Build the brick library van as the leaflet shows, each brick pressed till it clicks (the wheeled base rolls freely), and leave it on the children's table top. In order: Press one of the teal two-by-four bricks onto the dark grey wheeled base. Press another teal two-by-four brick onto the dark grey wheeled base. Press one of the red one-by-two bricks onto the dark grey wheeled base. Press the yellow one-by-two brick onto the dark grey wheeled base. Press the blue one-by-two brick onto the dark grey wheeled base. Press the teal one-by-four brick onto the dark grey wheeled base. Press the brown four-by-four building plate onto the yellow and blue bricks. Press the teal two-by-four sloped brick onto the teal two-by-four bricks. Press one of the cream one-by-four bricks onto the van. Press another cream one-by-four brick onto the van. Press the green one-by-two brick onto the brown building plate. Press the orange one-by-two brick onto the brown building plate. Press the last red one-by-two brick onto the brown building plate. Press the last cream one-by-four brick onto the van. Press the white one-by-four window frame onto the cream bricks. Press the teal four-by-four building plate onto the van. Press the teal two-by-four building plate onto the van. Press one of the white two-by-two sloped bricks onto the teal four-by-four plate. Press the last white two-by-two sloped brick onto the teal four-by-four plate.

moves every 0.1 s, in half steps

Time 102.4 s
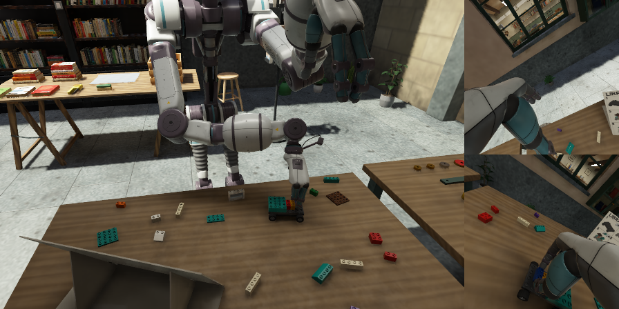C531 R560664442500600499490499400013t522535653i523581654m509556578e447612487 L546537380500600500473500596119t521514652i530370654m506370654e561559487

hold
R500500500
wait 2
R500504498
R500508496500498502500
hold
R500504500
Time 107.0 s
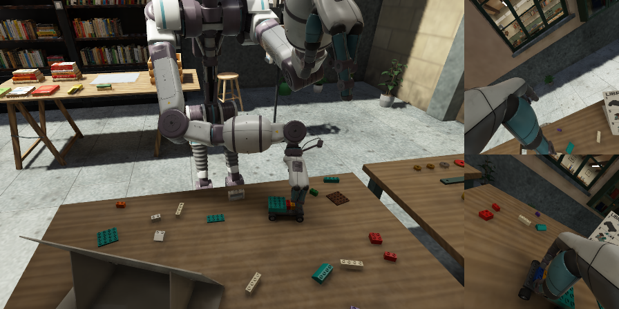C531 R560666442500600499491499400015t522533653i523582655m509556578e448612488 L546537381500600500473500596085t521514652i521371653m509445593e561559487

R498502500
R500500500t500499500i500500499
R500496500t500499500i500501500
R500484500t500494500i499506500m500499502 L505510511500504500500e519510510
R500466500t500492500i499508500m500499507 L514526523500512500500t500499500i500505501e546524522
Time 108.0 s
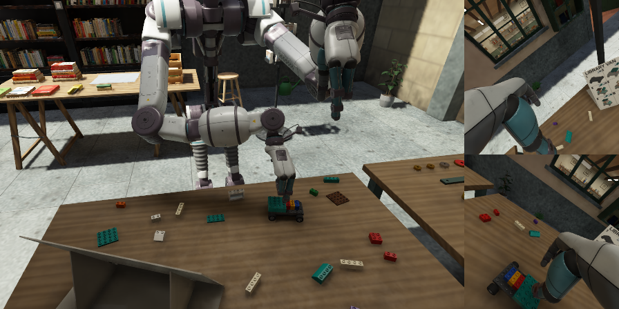C531 R541652437500600498515498401026t522526653i522590655m509554592e426607480 L558557400501600499505501600063t522501653i521390655m509446593e588574505

R360476467504452500500e321454481 L550602593502546502500t499490500i500504500
R360472467502452498500e322442492 L554602591504546502500t499499500
R358474469502452498500e325434502 L556602590504546502500t500492501i501513500m500500498
R358474469502452500500e332424511 L558602588504544502500t500500499i500501500m500501500
R358472467504452500500e344416516 L554602587502544502500t500497500m500500501
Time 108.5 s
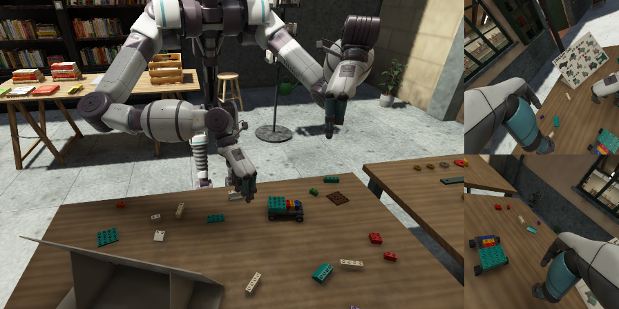C531 R507645429499600498554499416026t522526653i522590655m509554592e383593479 L571582423500600499543501590051t521493653i522397655m509446592e602593531

R365468461504454500500e362408519 L554604591502546500500t500499500m500500501
R370468456504456498500e380408521 L554612593502546500500t500498500
R376462448502460498500e398410521 L554612593504546500500i500499500
R377456440502462498500 L553610595504546502500
R384448435502466500500 L553604597502546502500
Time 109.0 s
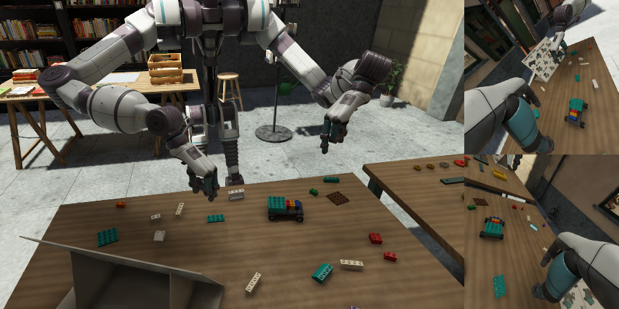C531 R475635417500600499580499440026t522526653i522590655m509554592e354571484 L584608446500600499574501567052t521491653i521393655m509446593e612602558

R388438427504470500500 L557600598502544500500
R397436424504474500500 L553604595504544500500e516512584
R403436417502476498500 L546606591504544500500
R408438411502480500500 L542608588502546500500
R412438408502482500500 L544606586502546500500
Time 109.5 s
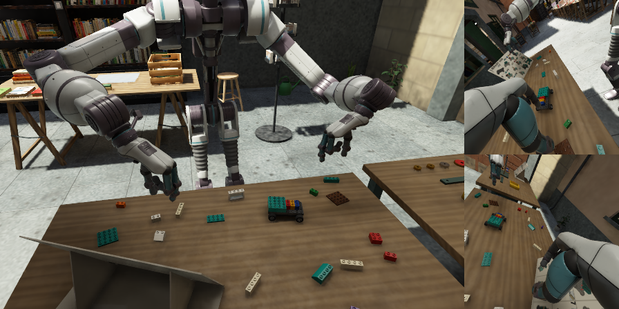C531 R450619397500600500591500459026t522526653i522590655m509554592e346558486 L596634469500600499594501534052t521491653i521393655m509446593e616605579

R416436406502484500500 L548604589502546500500
R418440410500484500500 L550604591502546500500
R422444412500486502500e527478468 L550602589502544498500
R427446417500486502500e536476461 L546598585502540498500
R442454430500488502500 L535586559502528500500
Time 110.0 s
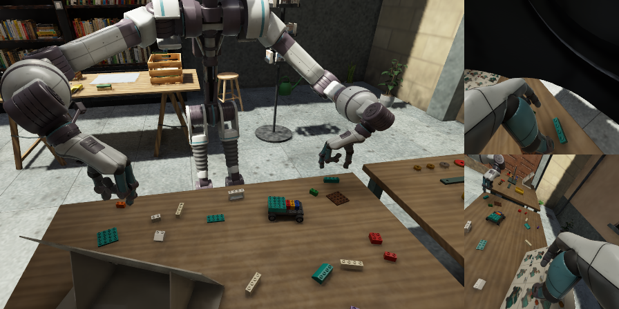C531 R431604376501600500596499471026t522526653i522590655m509554592e351553479 L608659490500600499600500497052t521491653i521393655m509446593e619604593

R458470450500492502500 L517570530502514500500
R477486472 L505542507
hold
R498498498500500502500 L500502500
hold
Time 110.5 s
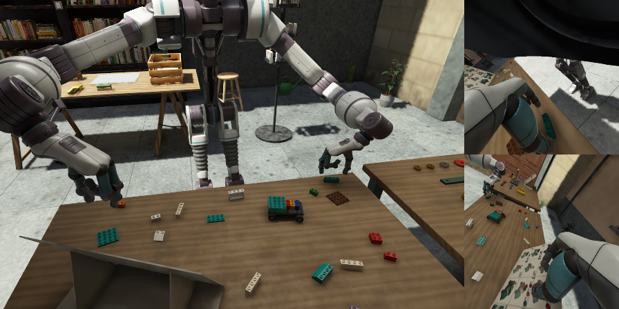C531 R427601370500600500597500474026t522526653i522590655m509554592e355552475 L609666492500600499600500494052t521491653i521393655m509446593e618605594

hold
hold
hold
hold
hold
L498512500
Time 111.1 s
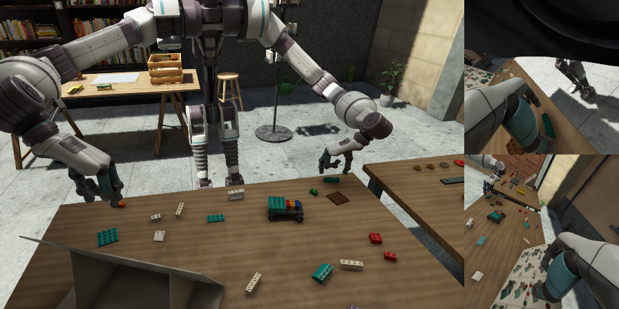C531 R427601370500600500597500474026t522526653i522590655m509554592e356552475 L609666492500600500600500494052t521491653i521393655m509446593e618605594

L498522500
L496532502
L498532500
L498532500
L500528500
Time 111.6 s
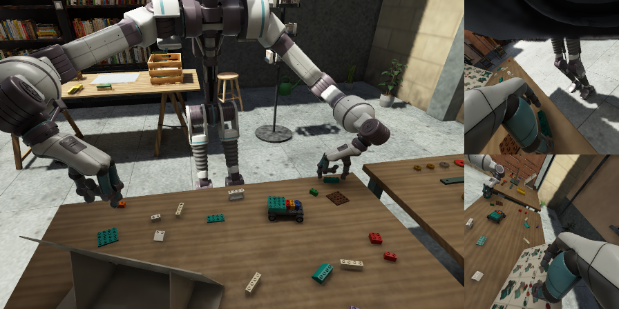C531 R427601370500600500597500474026t522526653i522590655m509554592e356552475 L608673492499600500600501494052t521491653i521393655m509446593e616607593

L500516500
L500508500
hold
Lt500497500i500503500
Lt500493500i500507500
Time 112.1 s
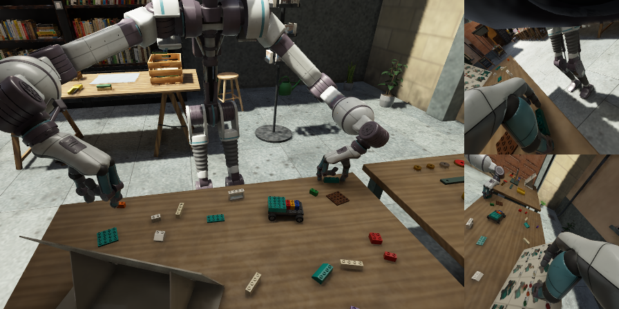C531 R427601370500600500597500474026t522526653i522590655m509554592e356552475 L608675492500600500600500494051t521491653i521393655m509446593e616608593

Lt500490500i500510500
Lt500489500i500511500
Lt500497500i500504500
Lt501487498i502513498m500500497
Lt502474495i504525495m500501496
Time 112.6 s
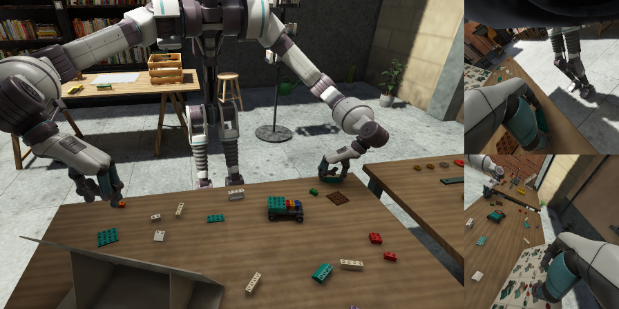C531 R427601370500600500597500474026t522526653i522590655m509554592e356552475 L608675492500600500600500494037t522482653i522403654m509446591e616608593

Lt502467493i504532493m500500496
Li504531493m500500496
Lt503465492i505534492m500500496
Lt502466493m500500496
Lt502467493i504532493m500500496
